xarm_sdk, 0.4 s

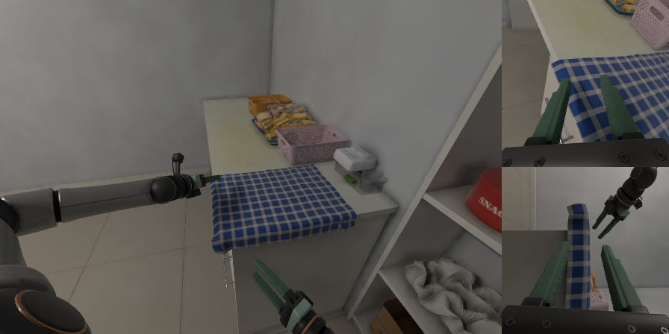R 371 186 741, 31 95 2, 8 -5 100, 44. L 543 479 801, 88 12 -45, 33 -85 42, 40. Head 32 33. Camera 115 47 1237, 71 45 -54, 53 -85 0
right.set_servo_cartesian([370.7, 186.2, 741.0, 88.6, -5.0, 162.1])
right.set_gripper_position(467)
left.set_servo_cartesian([543.3, 479.4, 801.3, 137.3, -52.2, 57.1])
left.set_gripper_position(424)
head.move(32.1, 32.9)

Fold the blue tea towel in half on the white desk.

right.set_servo_cartesian([370.9, 186.3, 741.1, 88.6, -5.0, 162.1])
left.set_servo_cartesian([534.4, 495.5, 799.8, 124.6, -46.7, 72.6])
head.move(32.0, 32.9)
